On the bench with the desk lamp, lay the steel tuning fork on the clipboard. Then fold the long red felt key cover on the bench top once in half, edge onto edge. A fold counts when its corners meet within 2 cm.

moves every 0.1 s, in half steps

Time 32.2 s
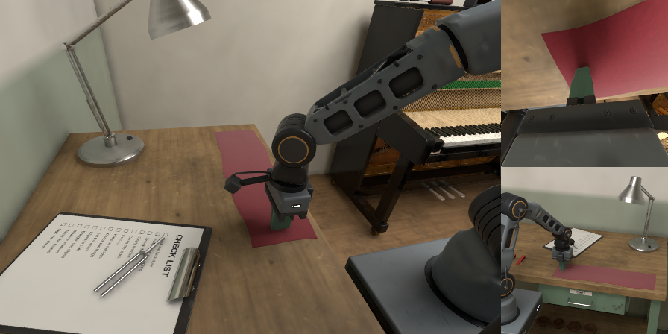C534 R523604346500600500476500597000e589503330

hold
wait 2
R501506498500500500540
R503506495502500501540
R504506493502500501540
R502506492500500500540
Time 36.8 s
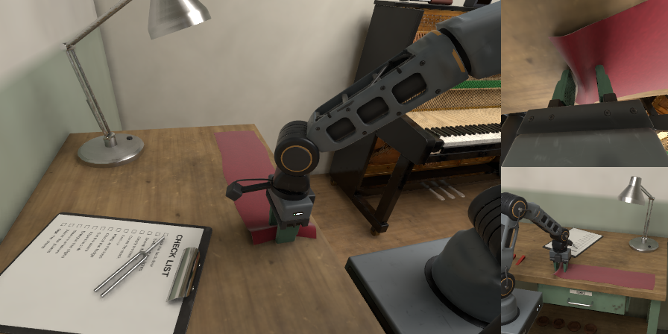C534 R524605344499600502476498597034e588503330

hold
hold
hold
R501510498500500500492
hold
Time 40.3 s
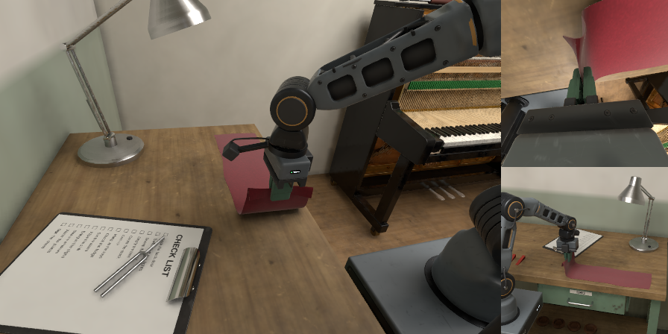C534 R521589354499600503476497597003e594501331

R491470532502500501500
R492472535
R490476538
R489478540502500501500
R488478539
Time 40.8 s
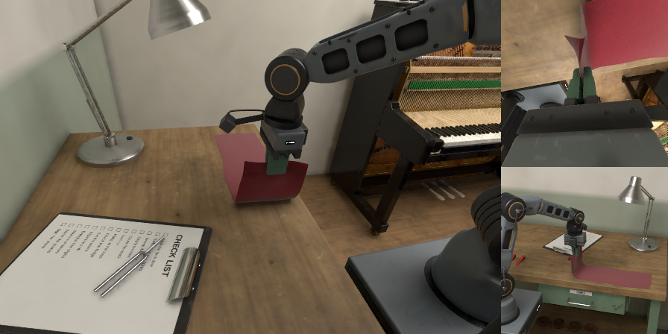C534 R518580363499600504476496597003e593501333

R488480539503500499500
R488484542503500499500
R487488543
R489488544502500501500
R488492546502500501500
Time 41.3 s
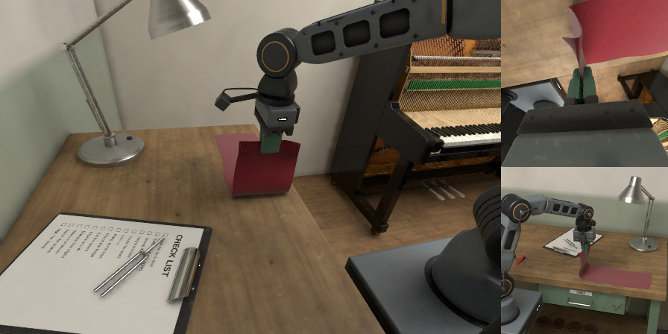C534 R515574374499600506475494597003e590503336

R485494547503500502500
R485498547
R488500546
R488500546502500501500
R488502546
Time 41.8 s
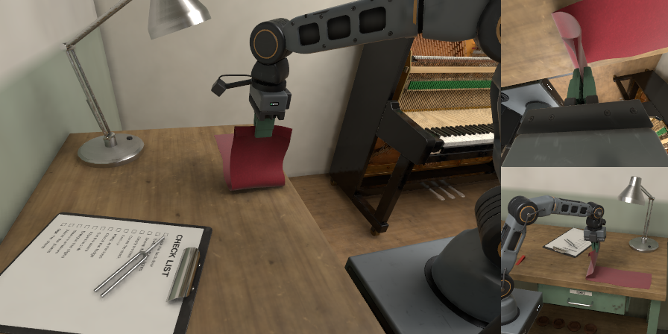C534 R512572387498600507476492597003e585506342

R487504548
R485508547502502501500
R485512547
R486516545504500500500
R488518546
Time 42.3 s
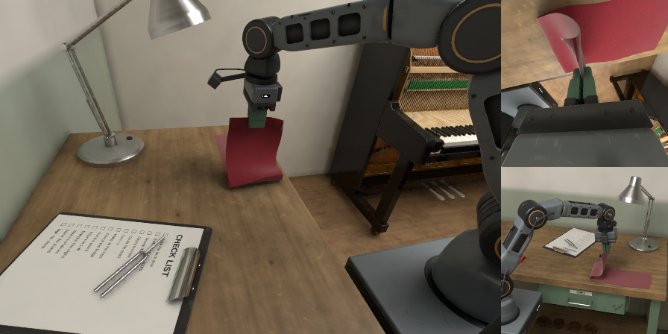C534 R508573399498600509476491597003e579511349

R486520545
R488524546502500501500
R489526544
R488526542
R488530542502500501500
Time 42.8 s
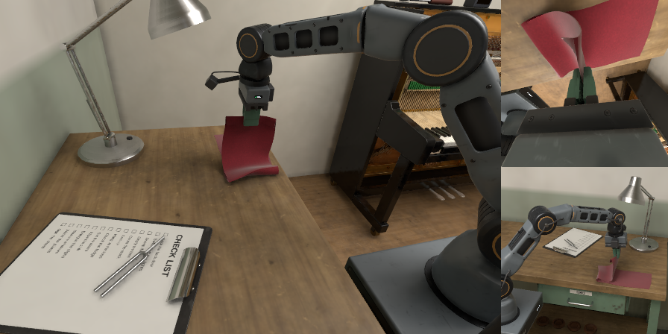C534 R505577411498599510476490597003e573518356

R488532542503500502500
R489534540
R490534538
R490538538502500501500
R489538535
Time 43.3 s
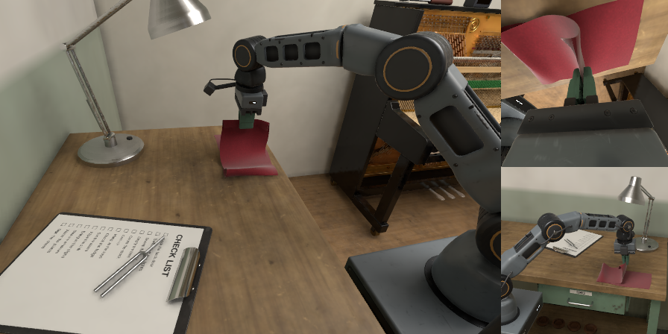C534 R502585422497599511476488596003e569526363

R490534531
R492532527502500501500
R495528522
R497526517503500499500
R498520512
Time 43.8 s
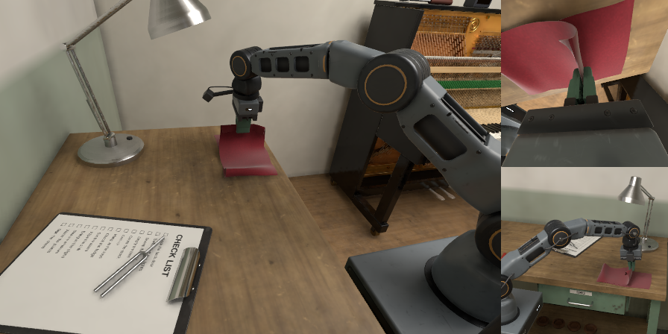C534 R500592429497599513476487596003e566533367

R496516507502500501500
R497510505
hold
hold
hold
R499508502
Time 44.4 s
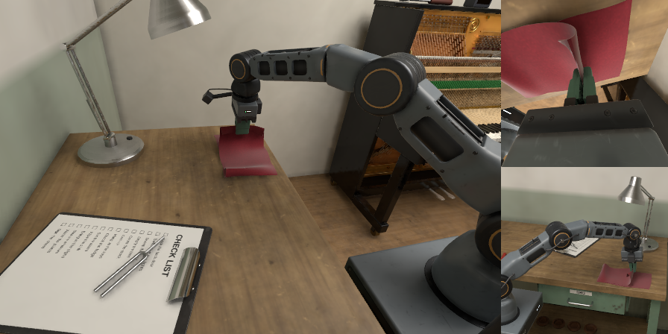C534 R500593430496599513476486596003e565535368

R499508506
R500512509
R499514511
R495516513
R496520516
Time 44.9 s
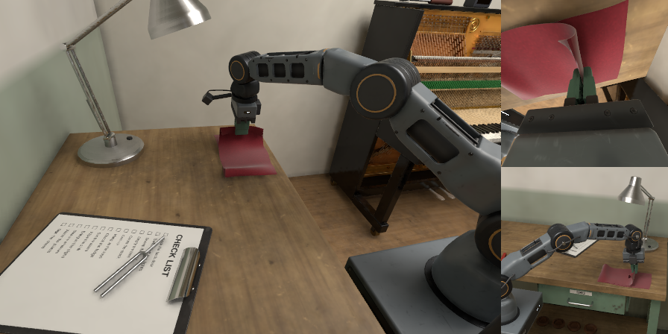C534 R499595432496599513476486596003e564538370

R496522516
R496522516498500499500
R497522514
R498524512
R498524512
